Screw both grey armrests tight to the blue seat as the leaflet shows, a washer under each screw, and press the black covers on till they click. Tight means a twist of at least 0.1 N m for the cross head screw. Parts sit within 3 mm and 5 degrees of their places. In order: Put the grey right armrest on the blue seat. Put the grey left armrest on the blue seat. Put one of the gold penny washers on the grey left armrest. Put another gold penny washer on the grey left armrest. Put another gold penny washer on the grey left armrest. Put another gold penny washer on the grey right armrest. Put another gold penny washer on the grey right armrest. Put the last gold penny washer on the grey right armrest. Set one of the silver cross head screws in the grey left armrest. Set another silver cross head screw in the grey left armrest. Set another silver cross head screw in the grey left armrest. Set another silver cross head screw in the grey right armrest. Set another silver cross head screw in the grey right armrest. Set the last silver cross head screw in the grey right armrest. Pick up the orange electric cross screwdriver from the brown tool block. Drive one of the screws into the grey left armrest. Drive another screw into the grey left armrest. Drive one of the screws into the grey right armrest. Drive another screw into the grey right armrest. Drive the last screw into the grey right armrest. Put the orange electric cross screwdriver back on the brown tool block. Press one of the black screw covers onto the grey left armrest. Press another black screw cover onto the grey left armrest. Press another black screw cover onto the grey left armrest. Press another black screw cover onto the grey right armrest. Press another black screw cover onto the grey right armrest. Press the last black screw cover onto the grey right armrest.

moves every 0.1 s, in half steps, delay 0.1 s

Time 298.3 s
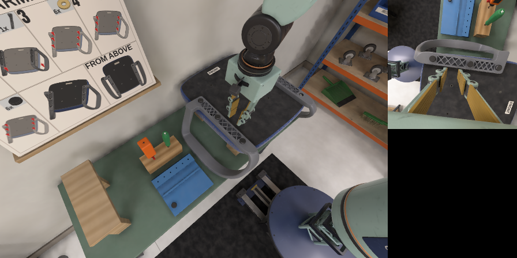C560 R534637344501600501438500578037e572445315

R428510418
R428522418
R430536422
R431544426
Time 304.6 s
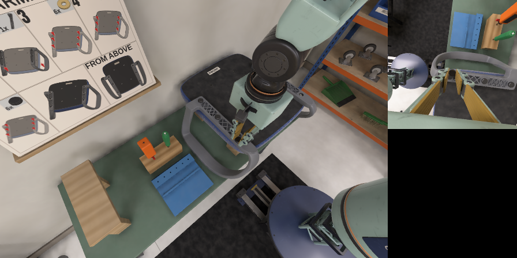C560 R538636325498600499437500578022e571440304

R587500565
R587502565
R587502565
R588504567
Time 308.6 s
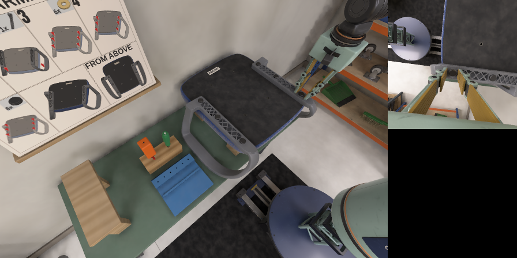C560 R614644383499600500438500578036e624445355

R500462496500500500534
R498440488
R493428481
R487420473
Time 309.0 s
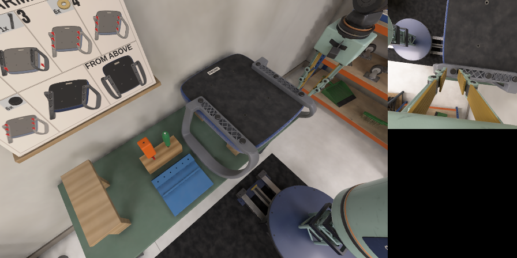C560 R613634382499600501438499578044e626439348

R485420465
R486428464
R490440468
R491458478
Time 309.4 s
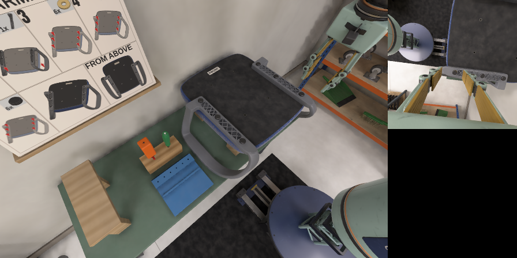C560 R611618375499600501438499578070e629427330

R494472485
R497488493
R499496498
hold
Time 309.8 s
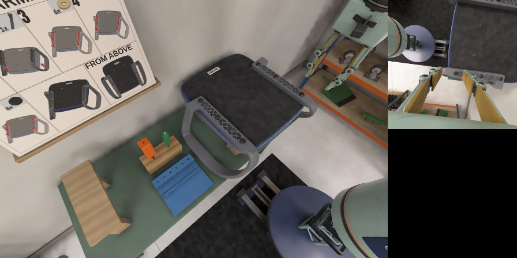C560 R610613372500600501438499578070e630423323

hold
hold
hold
hold
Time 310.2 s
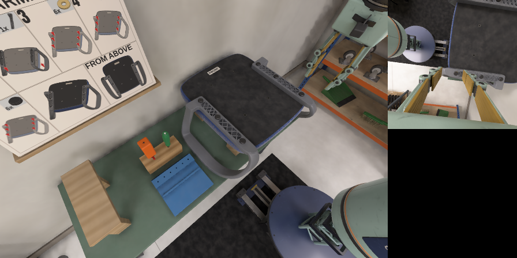C560 R610613372500600500438500578070e630423323

hold
hold
hold
hold
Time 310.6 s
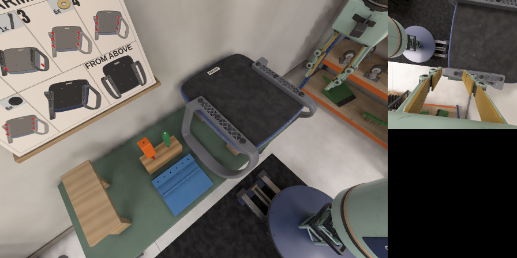C560 R610613372500600500438500578070e630423323

hold
hold
hold
hold
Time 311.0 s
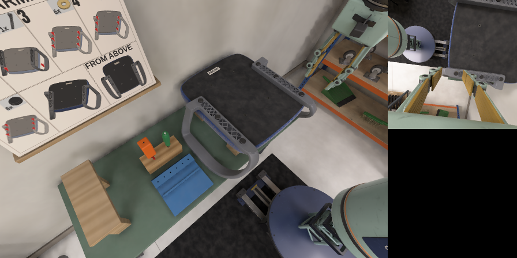C560 R610613372500600500438500578070e630423323

done
